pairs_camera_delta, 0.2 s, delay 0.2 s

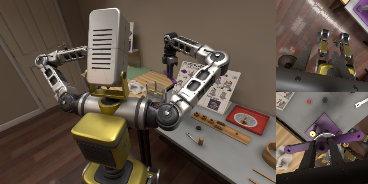R 197 -112 855, 10 84 54, 19 52 -83, 29. L -200 -35 802, 10 84 54, 93 11 -35, 48. Base. Camera 704, -10 -84 -54

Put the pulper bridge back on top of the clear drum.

R: position x=-83 y=+9 z=-13 rotation rx=-2.9 ry=-24.3 rz=-15.4 grip=-29 | L: position x=+0 y=+0 z=+0 | base forward=+0 left=+0 turn_left=+0.0
